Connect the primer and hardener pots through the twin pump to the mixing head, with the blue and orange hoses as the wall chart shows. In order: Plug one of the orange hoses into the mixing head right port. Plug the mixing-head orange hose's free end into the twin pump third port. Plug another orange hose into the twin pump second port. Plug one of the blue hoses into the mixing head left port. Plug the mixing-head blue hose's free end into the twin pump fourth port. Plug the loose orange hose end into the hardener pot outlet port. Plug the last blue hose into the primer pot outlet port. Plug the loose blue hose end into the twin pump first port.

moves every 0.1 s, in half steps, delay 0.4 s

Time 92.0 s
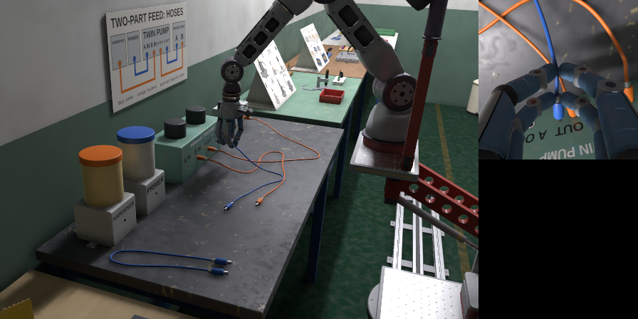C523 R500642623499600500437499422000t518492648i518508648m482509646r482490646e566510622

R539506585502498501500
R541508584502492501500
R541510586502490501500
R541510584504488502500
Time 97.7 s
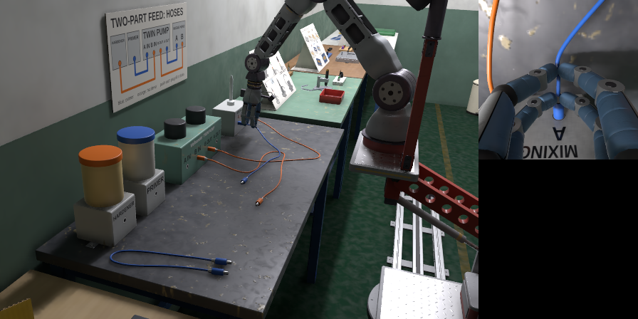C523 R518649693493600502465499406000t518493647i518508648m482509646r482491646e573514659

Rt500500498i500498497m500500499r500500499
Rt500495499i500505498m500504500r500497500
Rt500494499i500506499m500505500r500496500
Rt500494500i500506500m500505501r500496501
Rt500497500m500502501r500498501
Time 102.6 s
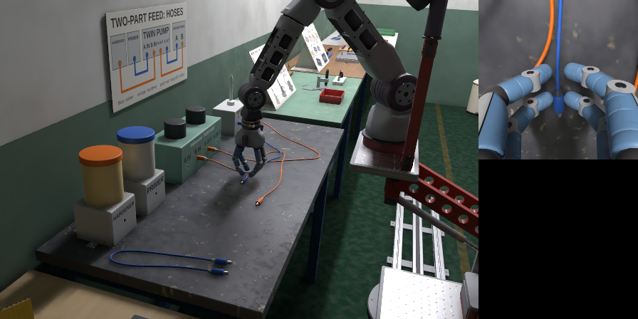C523 R514657591501600500591499458012t518486646i518514647m482514647r482486647e563515603

hold
hold
R502502501
R502506501
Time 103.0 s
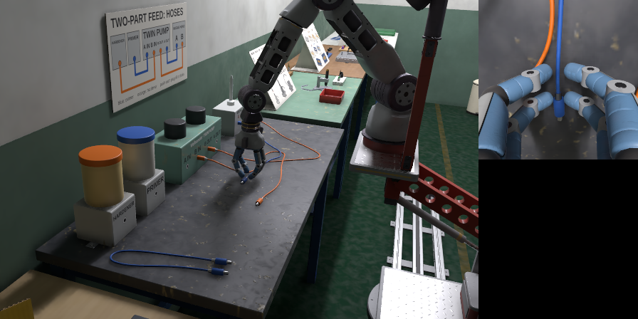C523 R514658591501600500591499458012t518486646i518514647m482514647r482486647e563515602

R500508500
R500508500
R500508500
R500506500
R500504500
R500504500
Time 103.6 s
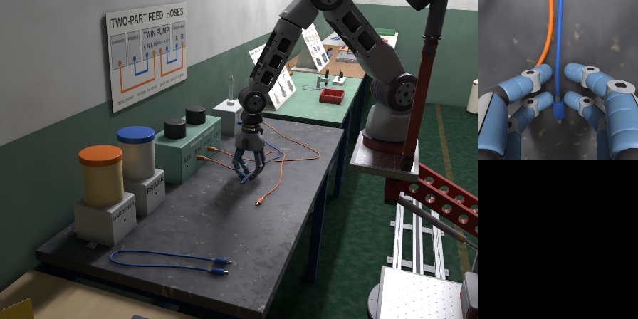C523 R514659591501600500591499458012t518486646i518514647m482514647r482486647e562516602

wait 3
R498504499
hold
hold
Rr500499500
hold
Rt500501500i500498500m500498500r500501500
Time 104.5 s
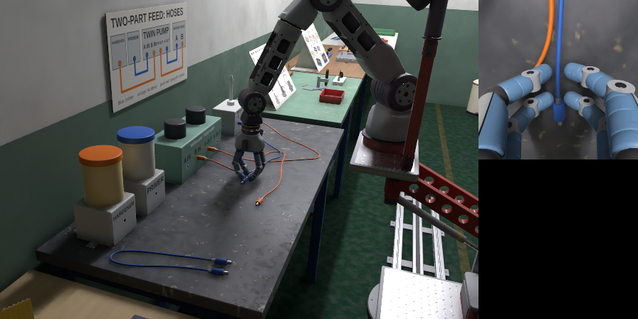C523 R514660591501600500591499458012t518486646i518514646m482514647r482486646e561516602

Rt500505500i500495500m500495500r500504500
hold
Rt500504500i500495500m500495500r500504500
Rt500505500i500495500m500500499r500499500
Ri500495500
R500504500t500505500i500494500
Rt500506499i500493499
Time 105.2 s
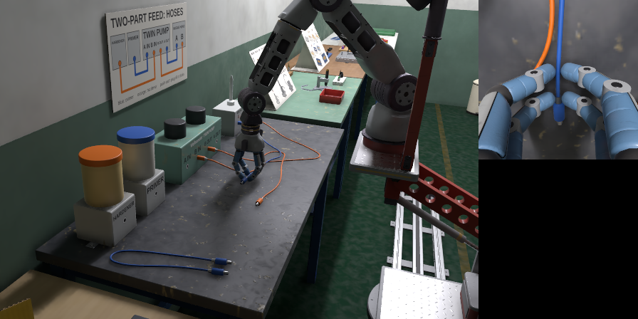C523 R514660590501600500591499458004t518491647i518510647m482511647r482488647e561516602

Rt500503498i500496498m500499500r500502499
Rt500508496i500490495m500493498r500508497
Rt500511495i500485493m500488496r500513495
Rt500512495i500483493m500487495r500514495
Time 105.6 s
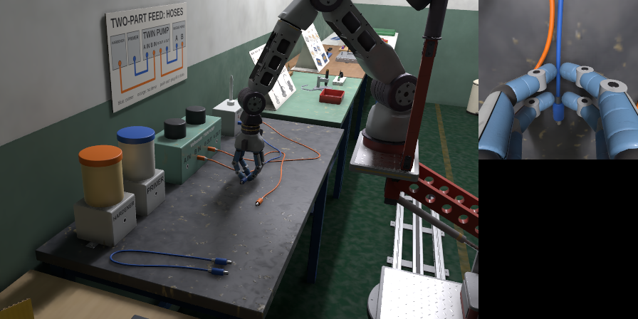C523 R514660591501600500591499458002t518492648i518509648m482511646r482487647e561516602

hold
hold
hold
hold
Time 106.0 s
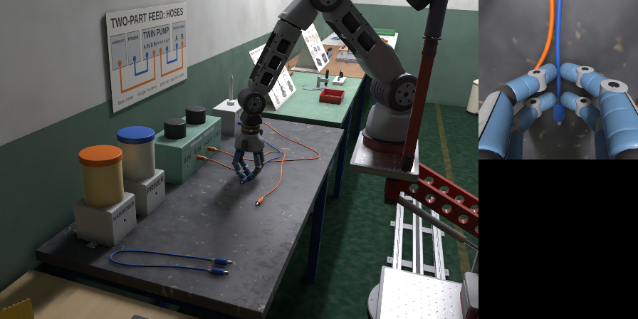C523 R514660591501600500591499458001t518492647i518509647m482510646r482490646e561516602

R501502498
R501500498
R500496500
R500492500t501511495i500485493m500490496r500510496
R502482501t500508497i500489496m500494498r500506498
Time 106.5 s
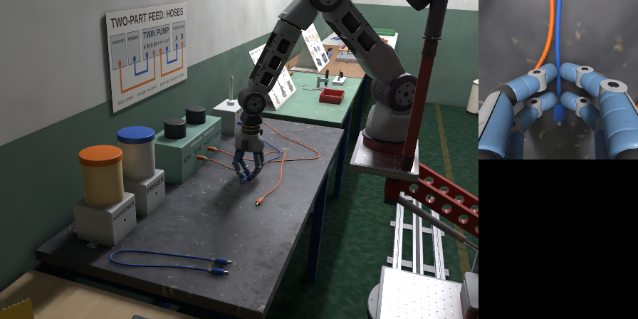C523 R514660590501600500591499458001t518492647i518509647m482510646r482491646e561516602

R501474503500504500500t500507497i500491496m500495498r500504498
R502462505500508500500
R503456508500512500500
R503452512499516502500
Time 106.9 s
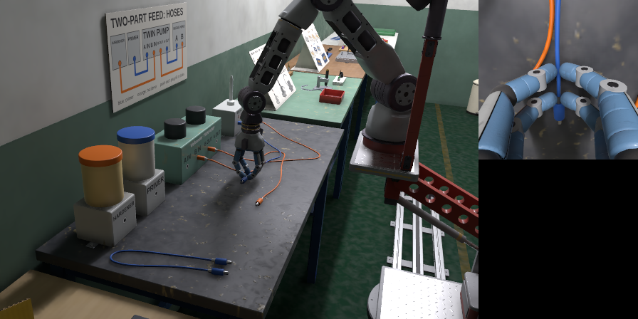C523 R514657590501600500591499458001t518492648i518509648m482510646r482490646e563515602

R502458521498522499500
R503464528498528499500
R502470534500532500500
R503476537499534502500
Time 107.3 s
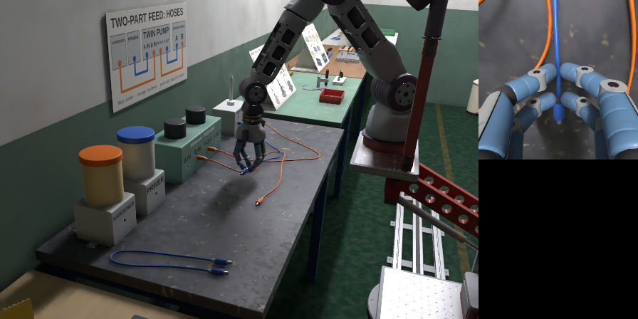C523 R515650592500600500587500451002t518492647i518509648m482510646r482490646e568510605

R502482540499536502500
R504486541500538500500
R501490542500538500500
R499494541500538500500
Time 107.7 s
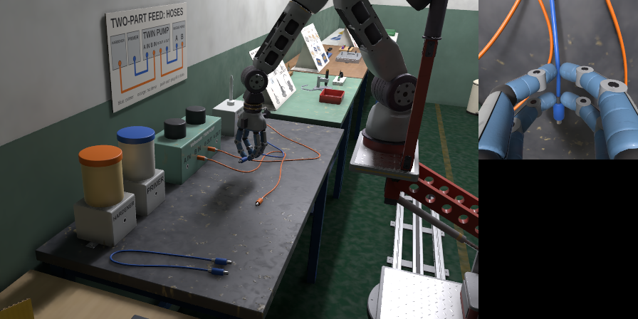C523 R515643598500600499575499433002t518492647i518509648m482510646r482490646e573506609

R500500539499536502500
R500502539499536502500
R500502539499536502500
R497502540500538500500
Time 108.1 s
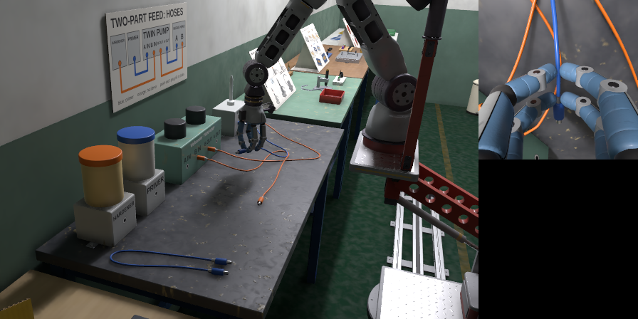C523 R515641607499600498554499416002t518492647i518509648m482510646r482490646e574504614

R498502539500536500500
R498504534500532500500
R500502529502526501500
R500502520502520501500
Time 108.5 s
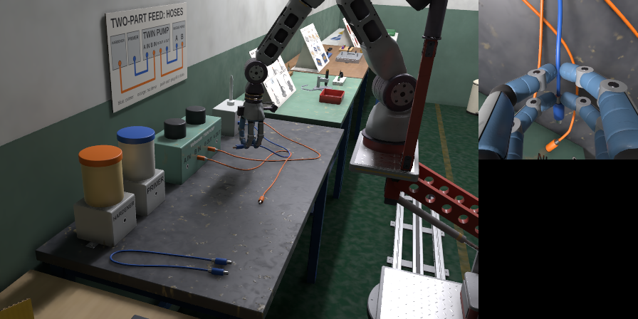C523 R515641615497600498531499405002t518492647i518509648m482510646r482490646e575504618

R499500513500512500500
R499500506500506500500
hold
hold
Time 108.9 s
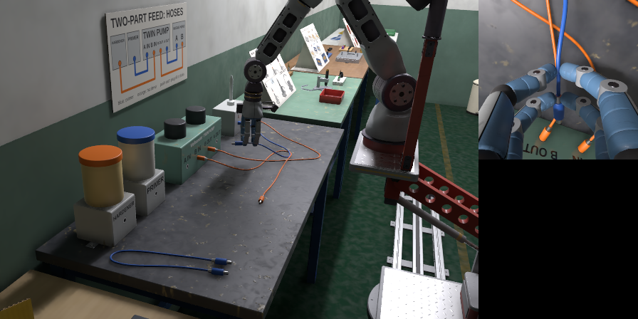C523 R515642621497600499510500401002t518492647i518509648m482510646r482490646e574504621

hold
R498502504500504500500
R498506510500510500500
R494510519500518500500
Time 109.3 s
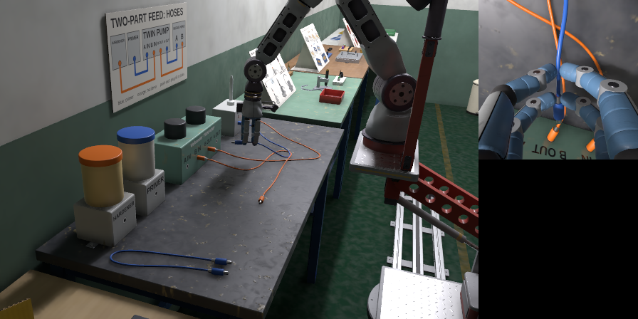C523 R515642622497600499509499400002t518492647i518509648m482510646r482490646e574504621

R492514527500524500500
R487518534500532500500
R483520538499536502500
R477522536499534502500
R475520532500530500500
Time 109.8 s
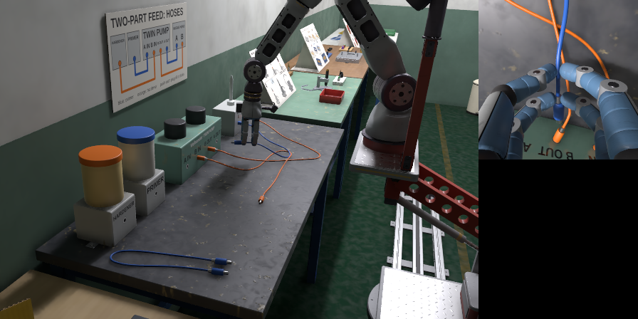C523 R514644625497600500497499400002t518492647i518509648m482510646r482490646e572505623

R471516526502522501500
R469510521502514501500
R472504514500508500500
R478502510
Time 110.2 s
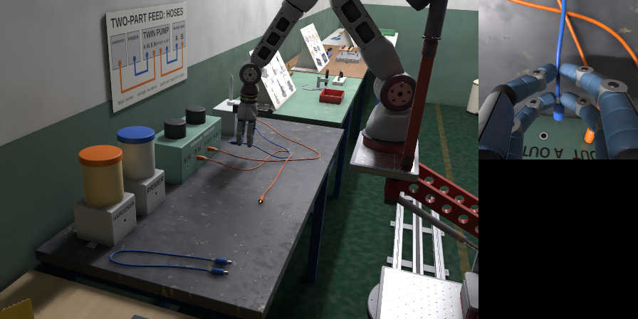C523 R509648632496600500474499403002t518492647i518509648m482510646r482490646e568509627

R484500506
R490500502
hold
hold
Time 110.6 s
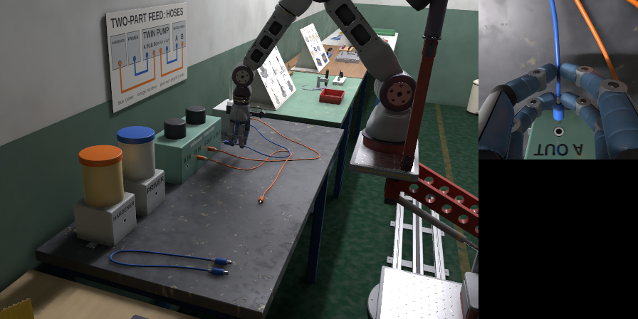C523 R504649636497600500467499406002t518492647i518509648m482510646r482490646e564512629

R500500500
hold
hold
R497500501
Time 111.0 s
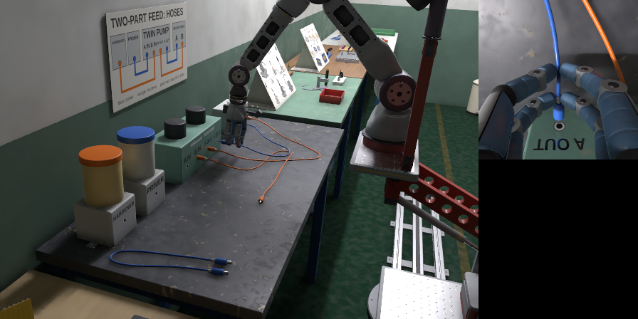C523 R502649636496600500467499406002t518492647i518509648m482510646r482490646e564513629

R497500503
R495500502
R493500501
R491500500
R492500503
R492500503
R493500501
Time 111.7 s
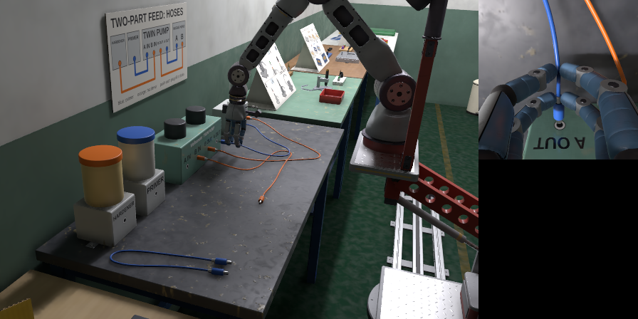C523 R501649637497600500467499406002t518492647i518509647m482510646r482490646e563513629

R496500500
R497500501
R497500503
R497500501t501508497i500490496r500506498
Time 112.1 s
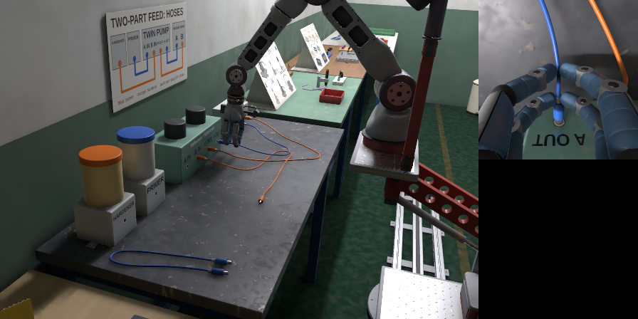C523 R500649637496600500467499406002t518492647i518509647m482510646r482490646e562514629

Ri500488495m500493497r500507497
Rt500509496i500487495m500492497r500509497
Rt500511496i500485494m500490496r500511496
R497500501t500512495i500484493m500489495r500512495
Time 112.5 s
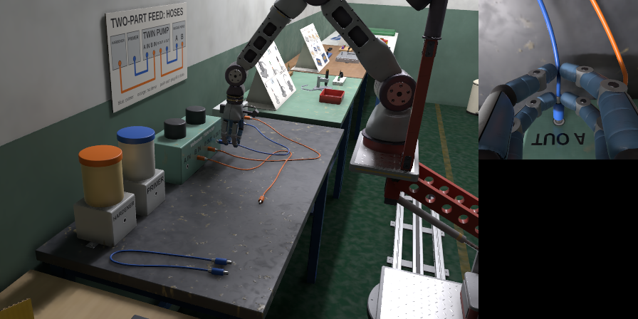C523 R499649637497600500467499406002t518492648i518509648m482510646r482490646e562514629

Ri500483492m500488494
R493500501m500488495r500512495
R490500502
R489500504t501509496i500487495m500493497r500507497
R489500504
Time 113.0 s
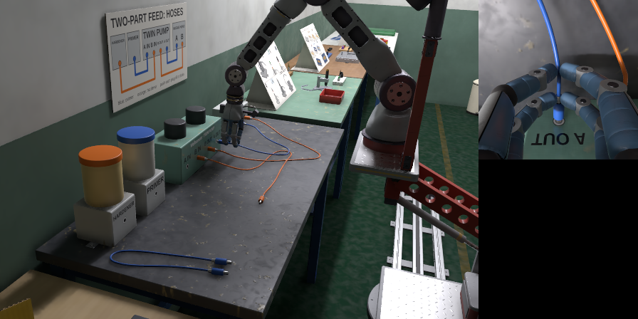C523 R499649637497600500467499406001t518492648i518510648m482510646r482491646e562514629

R487500505i500486494m500491496r500508496
R485498504t500511495i500485493m500490496r500510496
R485498504i500483492m500489495r500511495
R487498505t500512494m500488495r500512495
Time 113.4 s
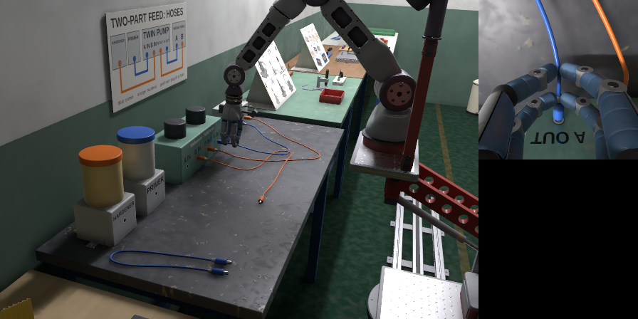C523 R498649637497600500467499406001t518492648i518510648m482510646r482491646e561515629

hold
hold
hold
R494500499
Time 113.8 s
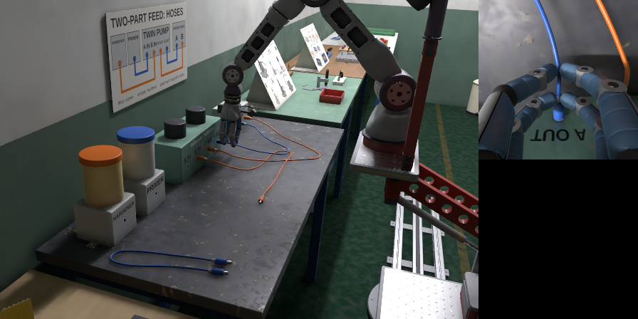C523 R497649638497600500467499406001t518492648i518509648m482510646r482491646e561516630

R496500498
R500500500
R503500499
Rt501509496i500488495m500493497r500507497
hold
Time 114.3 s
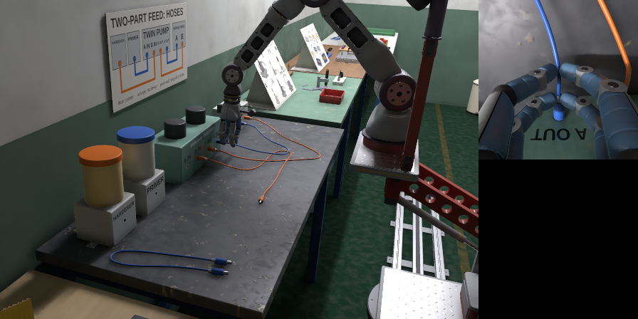C523 R497649638497600500467499406001t518492648i518509648m482509646r482491646e561515630

Rt501508497i500489496m500494498r500506498
Rt500507497i500490496m500495498r500505498
hold
Rt500504498i500494497m500498499r500502499
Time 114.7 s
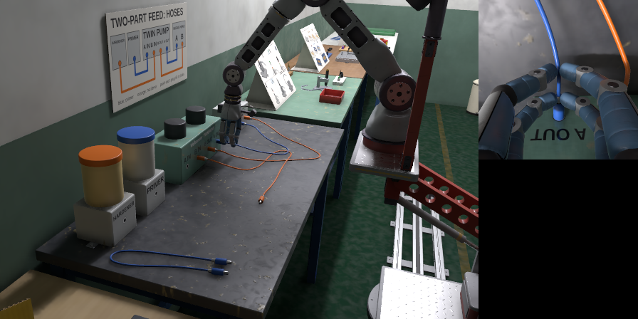C523 R498649638496600500467499406002t518492648i518510648m482510646r482490646e561515630

Rt501497498i500501498m500502500r500498500
Rt501493499i500505499m500505501r500495501
Rt500492499i500506499m500506500r500495500
Rt500494500i500506500m500505500r500495500
Rt500498500i500503500m500502500r500498500
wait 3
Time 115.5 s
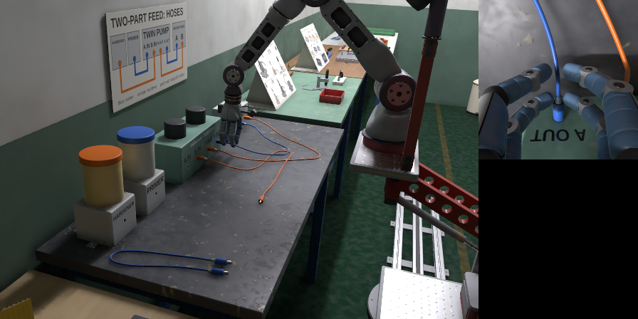C523 R498649638496600500467499406015t518484646i518515646m482515646r482485646e561515629

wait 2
R500496500
R502492501
R503482499499500497500
R503476497
R509472495499496497500
R513472495499490497500
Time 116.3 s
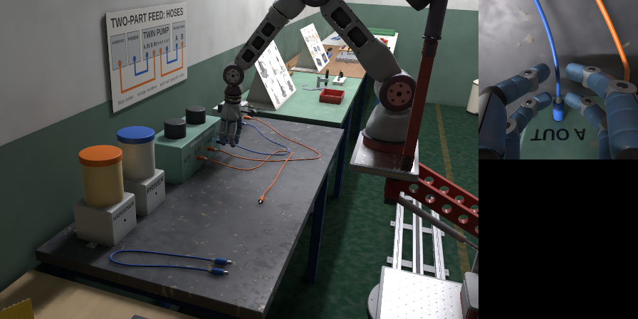C523 R498649638496600500467499406015t519484646i518516646m482516646r482484647e562515629

R520478494500482496500
R526486492499474497500
R531494490501468498500
R533500490500464500500
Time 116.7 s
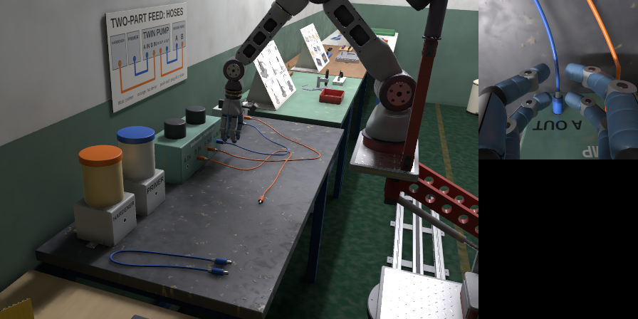C523 R500643637499600499471499404015t519484646i518516646m482516646r482484647e565512629

R534502489500462500500
R536502488500464500500
R536502488500462500500
R535502489500462500500
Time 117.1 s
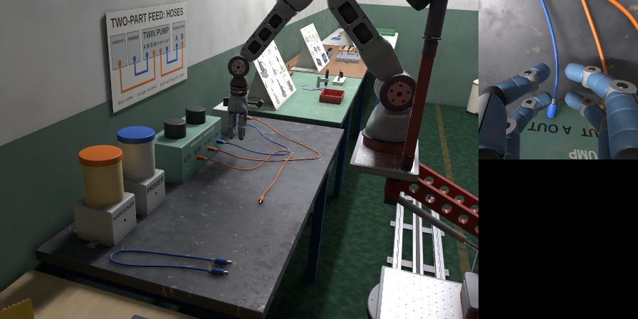C523 R505642635500600500491500400015t519484646i518516646m482516646r482484647e568509628

R535502489500462500500
R536502488501462498500
R539504487501462498500
R539506487500462500500
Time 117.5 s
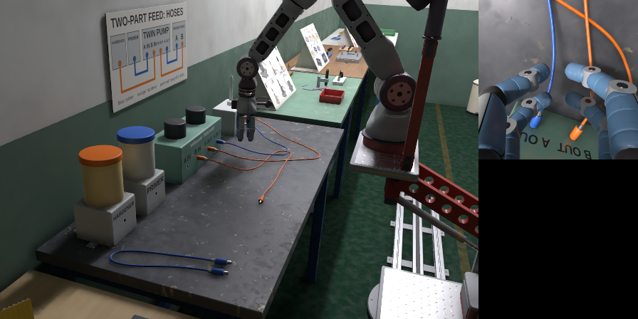C523 R514642633499600499521500402015t519484646i518516646m482516646r482484647e572506627

R541510487498464499500
R541510487498464499500
R541512486500462500500
R542512484500462500500
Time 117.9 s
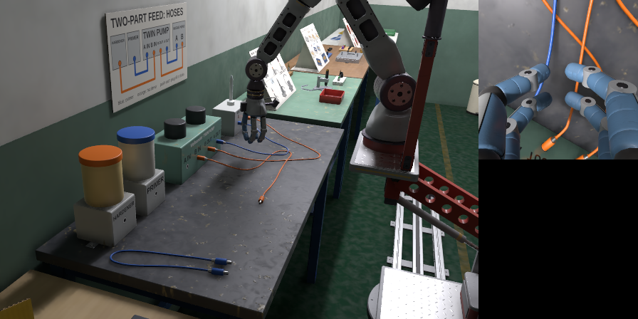C523 R522643630500600500546500411015t519484646i518516646m482516646r482484647e575503625

R542514484500462500500
R542514484500462500500
R542514484500462500500
R542516484501462498500
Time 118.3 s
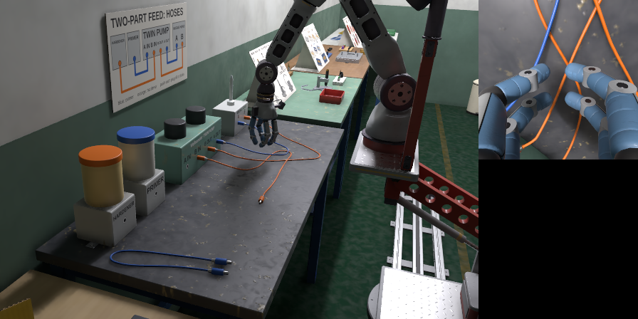C523 R529645627500600499566499425015t519484646i518516646m482516646r482484647e578502624

R544516485500464500500
R544514485500464500500
R539512487500468500500
R531510490500472500500
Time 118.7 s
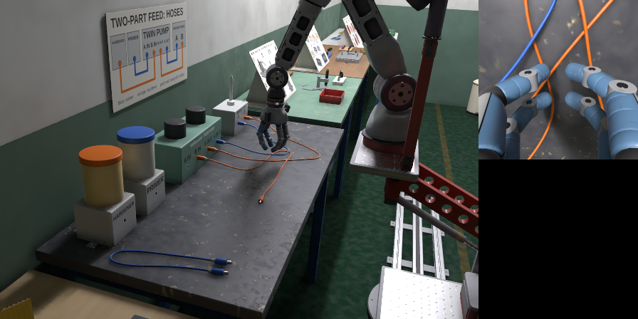C523 R538648624501600500583499445015t519484646i518516646m482516646r482484647e579501623

R521508492500480500500
R515504496500488500500
R506502496500494500500
R503500499
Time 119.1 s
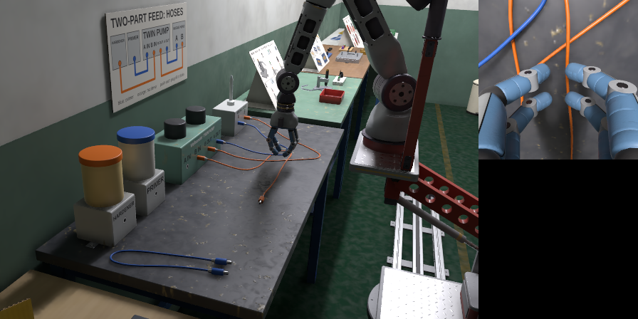C523 R546651621500600500594500466015t519484646i518516646m482516646r482484647e580500621

hold
hold
B500504500
B500512500
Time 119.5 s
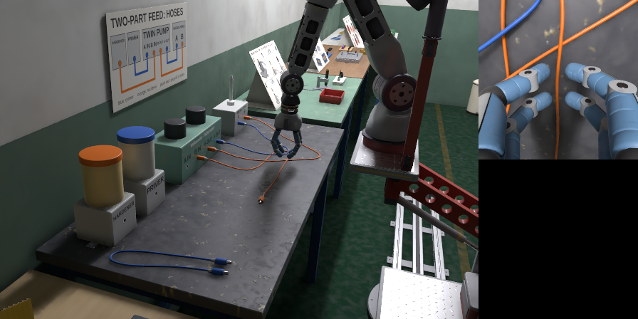C523 R548652621500600500596500471015t519484646i518516646m482516646r482484647e580500620

B500525500
B500538500
B500550500
B500559500
B500564500
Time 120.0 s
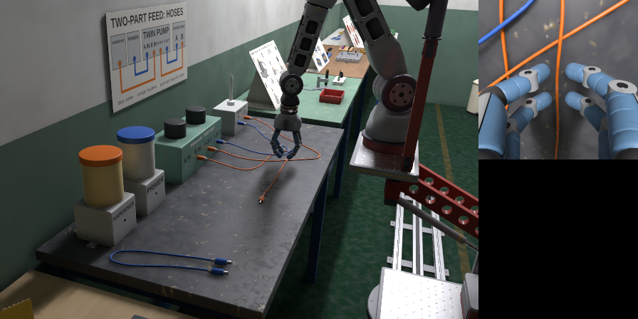C523 R546651617500600500596500471015t519484646i518516646m482516646r482484647e579500616

B500567500
B500567500
B500564501
B500558501
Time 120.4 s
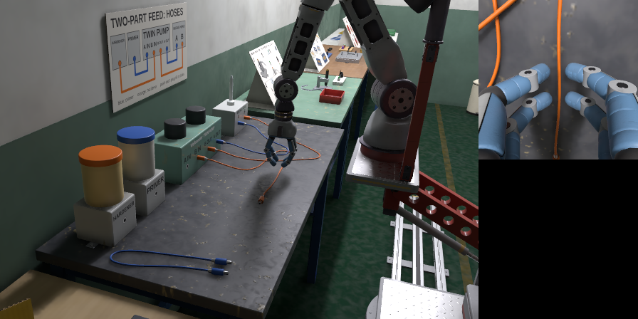C523 R538652595500600500596500471015t519484646i518516646m482516646r482484647e571500595

B500549500
B501538500
B501525500
B500512500
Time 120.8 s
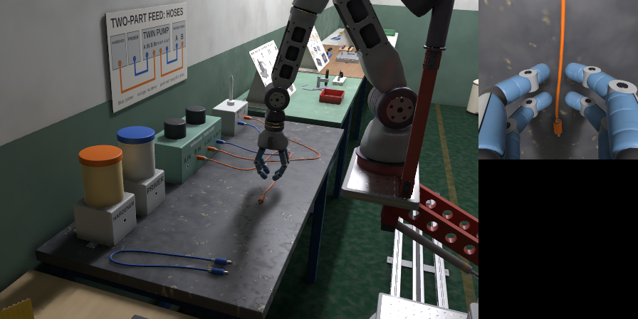C523 R528652568500600500596500471015t519484646i518516646m482516646r482484647e562500570

hold
hold
hold
hold
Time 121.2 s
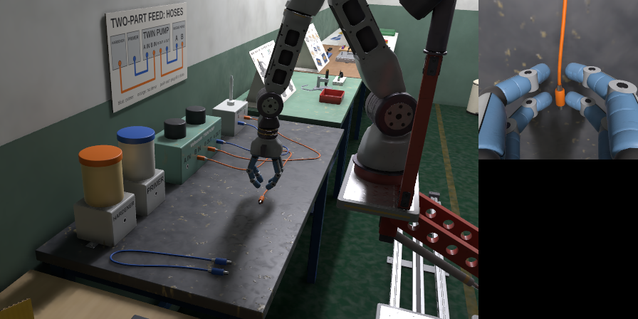C523 R525651559500600500596500471015t519484646i518516646m482516646r482484647e557500559

hold
R500506500
R500514500
R501522498
R501528498
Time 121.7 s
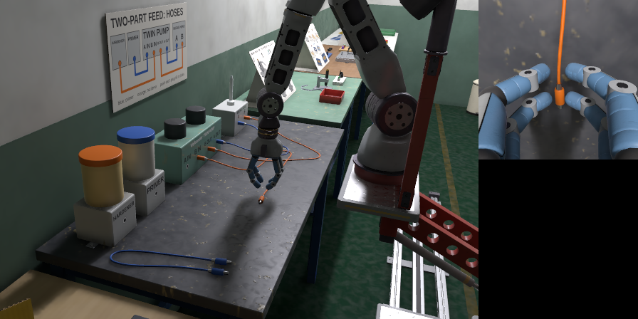C523 R525652560500600500596500471015t519484646i518516646m482516646r482484647e558500559

R501528498
R501524498
R501516498
R500514500
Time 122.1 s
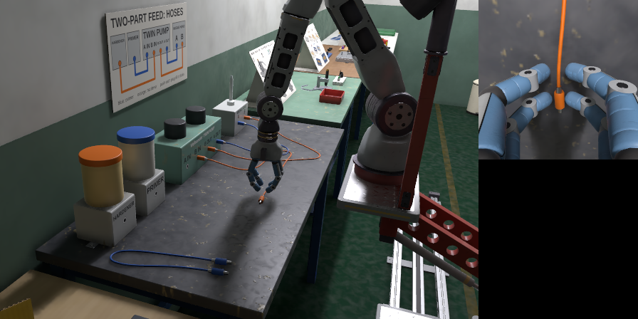C523 R525655559500600500596500471015t519484646i518516646m482516646r482484647e553503559

R500508500
R500506500
hold
hold
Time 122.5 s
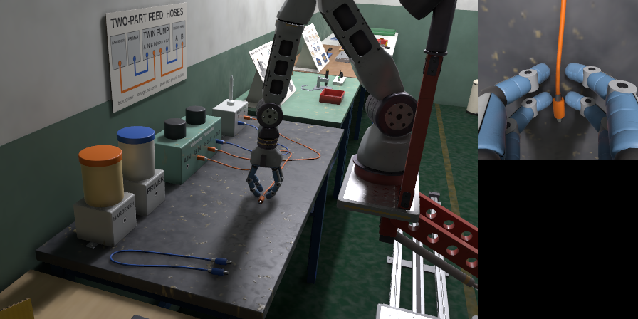C523 R525660559500600500596500471015t519484646i518516646m482516646r482484647e549505559

Rt500501500i500499500m500499500r500501500
Rt500504500i500496500m500496500r500504500
hold
Rt500504500i500496500m500496500r500504500
Rt500504500i500496500m500496500r500504500
Rt500504500i500496500m500496500r500505500
Rt500504500i500496500m500501500r500499500
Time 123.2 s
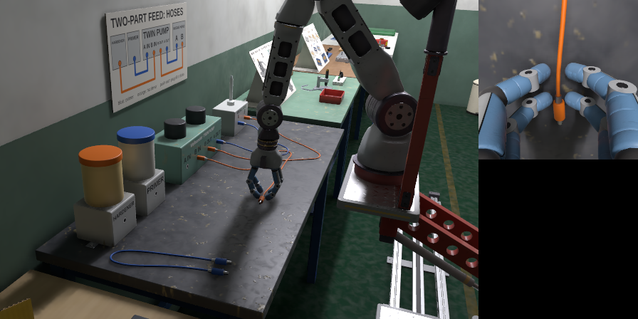C523 R525660559500600500596500471010t519487646i518513646m482513646r482487646e549506559

Rt500504500i500495500m500501500r500499500
Rt500505500i500495500
Rt500505500i500494500
Rt500507499i500493499
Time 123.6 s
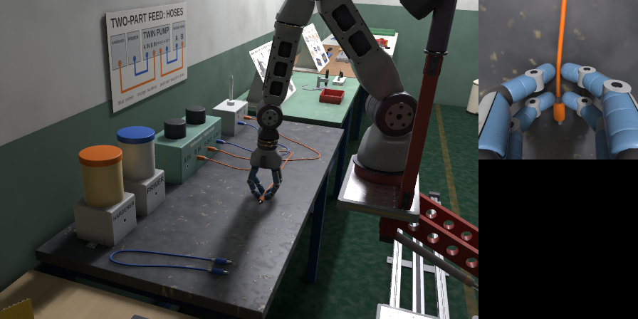C523 R525660559500600500596500471003t519491647i518510647m482512647r482489647e549506559

Rt500505497i500493497m500494498r500506498
Rt500510495i500487494m500488496r500512496
Rt500513494i500482492m500484494r500516494
Ri500483492r500514494
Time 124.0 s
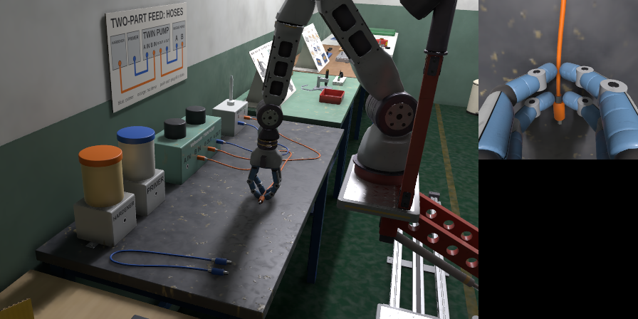C523 R525660559500600500596500471001t519492648i518509648m482513647r482488647e549505559

hold
hold
R500504500
R500502500
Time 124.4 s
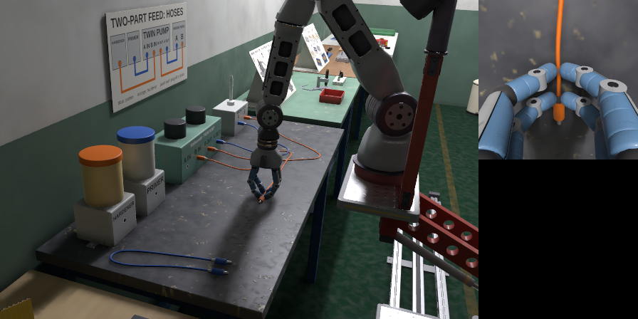C523 R525660559500600500596500471001t518492648i518509647m482510646r482490646e549506559

R500498500
R499492497m500487494
R499484493t500511495i500485493m500489495r500511495
R494476489t500508496i500489495m500493497r500507497
R491468481500502500500t500507497i500490496m500494498r500506498
R486464472
